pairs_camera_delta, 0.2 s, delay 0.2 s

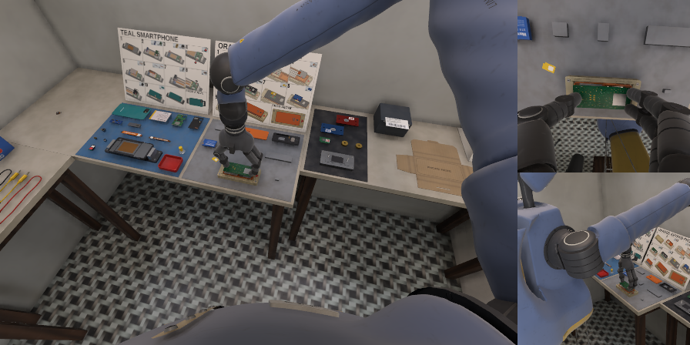R -69 -24 849, 0 58 81, 97 21 -15, 76, tips 0 -50 176, 15 49 178, -15 49 178. Base. Head -4 54. Camera 1535, 0 -58 -81

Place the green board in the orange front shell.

position x=+0 y=+4 z=+6 grip=-15 thumb thumb_x=+0 thumb_y=+7 thumb_z=-1 index index_x=+0 index_y=-5 index_z=+0 middle middle_x=+0 middle_y=-5 middle_z=+0 | base forward=+0 left=+0 turn_left=+0.0
